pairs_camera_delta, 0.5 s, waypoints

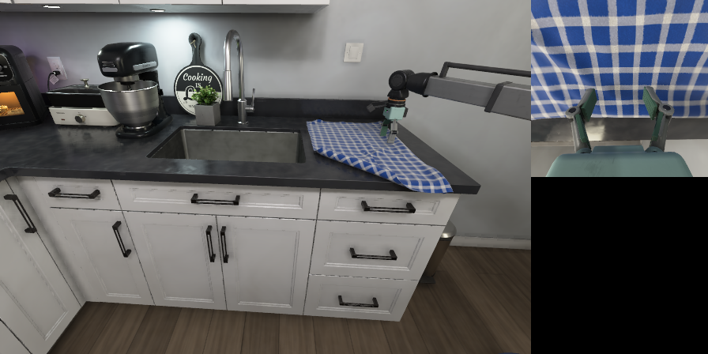R 509 -166 1039, -1 87 49, 6 -49 87, 75. Base. Camera 1314, 1 -87 -50

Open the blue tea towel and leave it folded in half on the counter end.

position x=-6 y=+17 z=+20 rotation rx=+1.6 ry=+0.1 rz=-0.1 | base forward=+0 left=+0 turn_left=+0.0
